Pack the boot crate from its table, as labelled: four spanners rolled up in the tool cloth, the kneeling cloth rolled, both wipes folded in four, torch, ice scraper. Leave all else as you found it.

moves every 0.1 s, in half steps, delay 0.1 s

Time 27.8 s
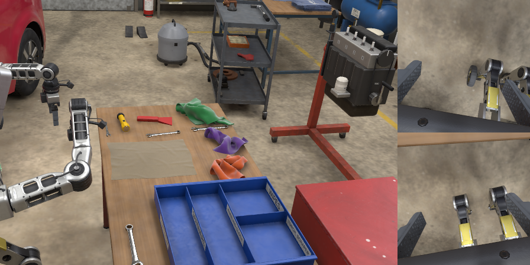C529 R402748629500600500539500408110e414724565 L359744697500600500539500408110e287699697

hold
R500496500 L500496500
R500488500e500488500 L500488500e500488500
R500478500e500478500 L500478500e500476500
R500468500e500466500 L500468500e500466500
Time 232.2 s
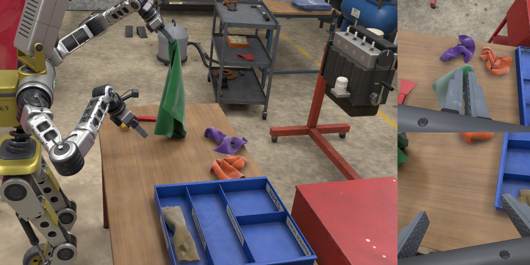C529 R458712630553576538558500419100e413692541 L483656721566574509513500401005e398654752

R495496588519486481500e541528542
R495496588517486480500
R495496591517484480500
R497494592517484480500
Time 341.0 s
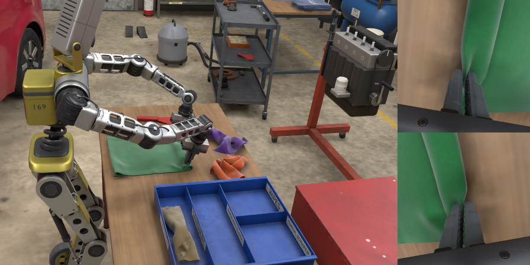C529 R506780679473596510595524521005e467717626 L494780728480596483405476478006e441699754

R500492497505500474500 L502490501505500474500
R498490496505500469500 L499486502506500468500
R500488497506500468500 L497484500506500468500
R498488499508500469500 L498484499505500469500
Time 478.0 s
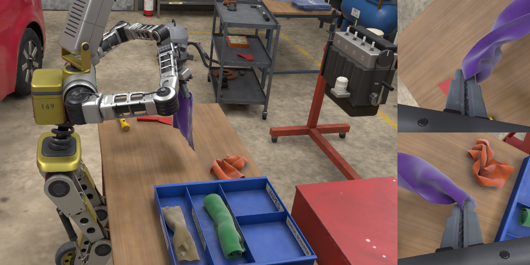C529 R501702682541591509571474434003e482672608 L489702733537593509444530423002e423669781

R473488480496494499500e494478481 L471488486497494498500
R471488481496492499500e495482484 L471488486498494496500
R471490481497492500500e493478480 L471488486500494497500
R473490483497492500500e490470480 L472488484500494497500
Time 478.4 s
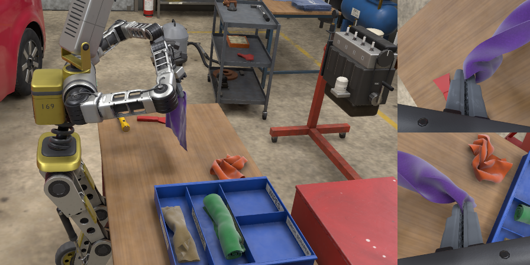C529 R494699678541591509574473439003e481667604 L483699730539592509447530420002e420668782

R473490483496494499500e491476481 L471488486498494496500
R473488483496494499500 L468490486
R471488481497492500500 L468490486498496499500
R473488480497492500500e491482481 L473490485498494499500
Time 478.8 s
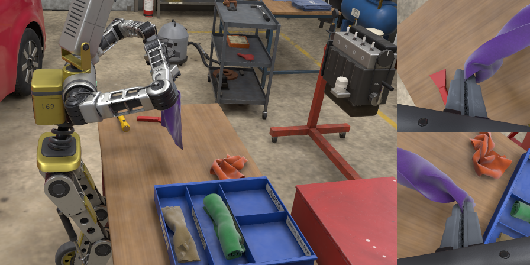C529 R489697674541591509577471443003e479663600 L476697727541591509451530418002e419666782

R482492487498496499500e492482487 L484494491
Re495490496
hold
hold
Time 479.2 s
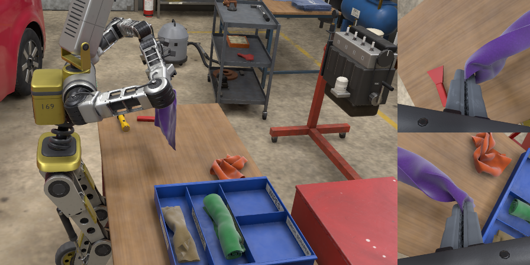C529 R485696672541591510578470446003e477660598 L473696726541591509453530417002e418665782

hold
L500498500
hold
hold
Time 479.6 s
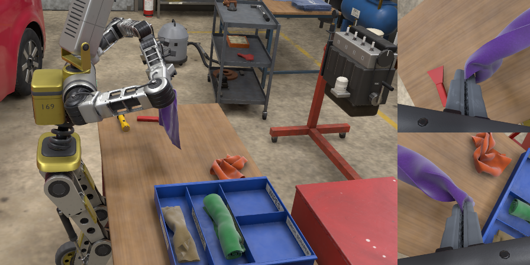C529 R485696672541591509578470446003e477660598 L473696726541591509453530417002e418665782

hold
hold
hold
hold
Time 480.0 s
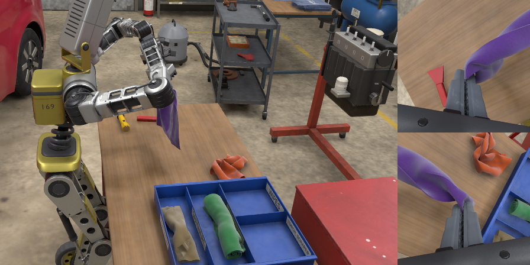C529 R485696672541591509578470446003e477660598 L473696726541591509453530417002e418665782

R495510496 L496510499
R492520494499500502500 L490520500
R490524493 L487524501
R489522495500500503500 L488522499499500502500
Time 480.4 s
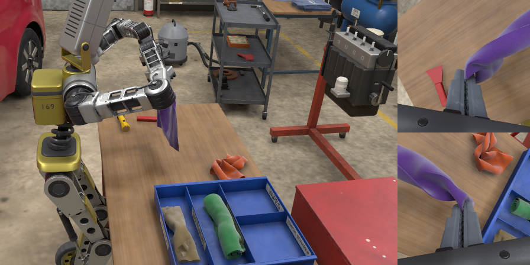C529 R484698672541591509579470446003e478661598 L472698726541591509453530417002e418666782

R488522493500500503500 L487522498
R489522492 L487524498
R489522492499500502500 L487524498500500503500
R490522493 L488524499
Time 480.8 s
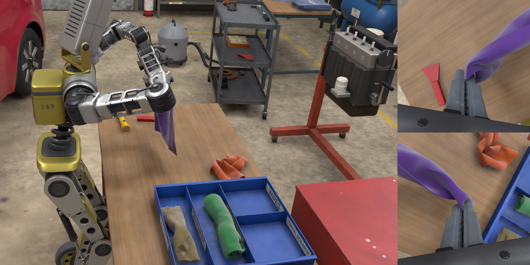C529 R482703670539591509579471446003e478663596 L469703725540591509453529417002e416668784

R490522493499500502500 L488524499499498502500
R489522492500500503500 L487524501499498502500
R489520492 L486524499
R489520492499500502500 L487524498499500502500
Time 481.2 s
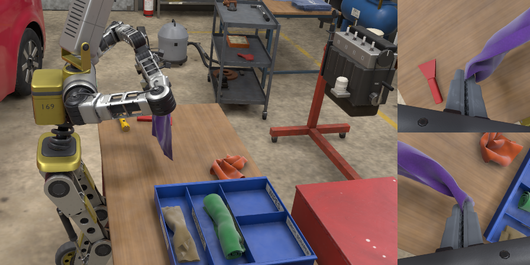C529 R480708669538592509579473446003e479665595 L467708725539592509453528417002e416670785

R488522493 L488522499
R486522495499500502500 L489522502
R489522495500500503500 L487524501500500503500
R489520495 L488522499
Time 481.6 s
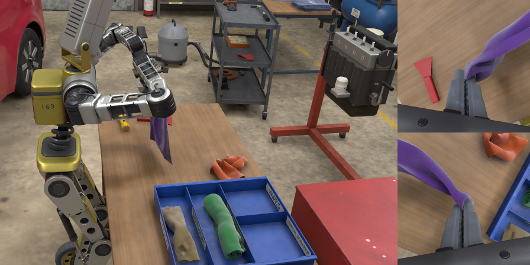C529 R477712667537592509580473446003e479667595 L464713725538592508452527417002e415673786

R494512495 L493514500
R497504498
hold
hold
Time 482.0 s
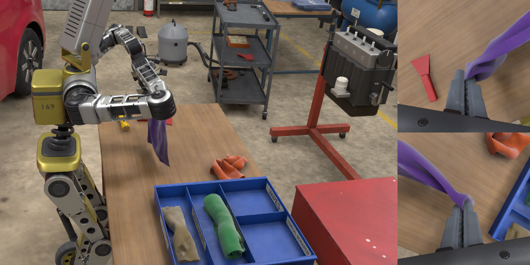C529 R476714667537593509580474446003e479669594 L463716725537592509452527417002e414674786

hold
hold
hold
hold
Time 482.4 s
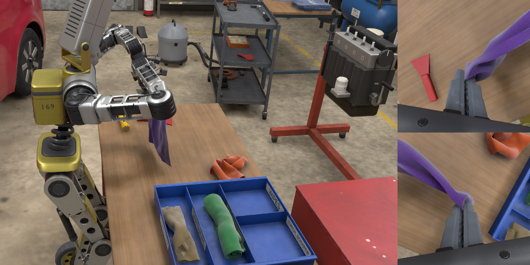C529 R476714667536593509580474446003e479669594 L463716725537593509452527417002e414674786

hold
hold
hold
hold
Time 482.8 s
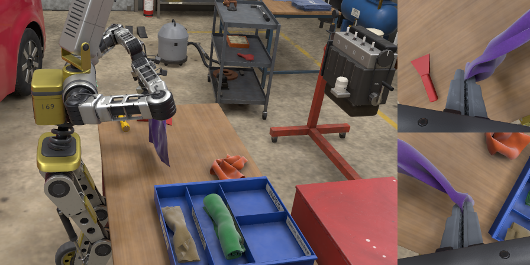C529 R476714667536593509580474446003e479669594 L463716725537592509452527417002e414674786

R509508502 L507508500
R516518505 L516516502
R519522504497502500500 L519522504
R518520503 L518520506
